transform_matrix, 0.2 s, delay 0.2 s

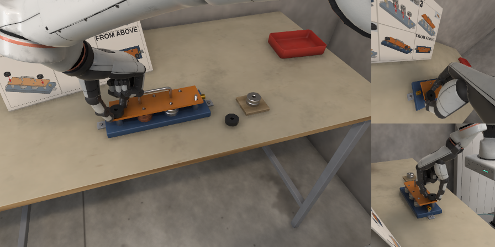R 641 341 72, -1 0 -100, 66 -75 -1, 16, tips 22 40 176, 21 91 178, 10 64 90, -14 60 80, -31 60 72. Camera 139 359 507, 65 -25 -72, -36 -93 0
matrix: 0.753 0.658 -0.013 0.641 0.658 -0.753 -0.002 0.341 -0.011 -0.007 -1.000 0.072; gripper: 0.016; thumb: 0.022 0.040 0.176; index: 0.021 0.091 0.178; middle: 0.010 0.064 0.090; ring: -0.014 0.060 0.080; little: -0.031 0.060 0.072

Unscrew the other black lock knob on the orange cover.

matrix: 0.554 0.832 -0.009 0.641 0.832 -0.554 0.004 0.341 -0.002 -0.009 -1.000 0.073; gripper: 0.001; thumb: 0.021 0.049 0.174; index: 0.023 0.081 0.176; ring: -0.015 0.061 0.079
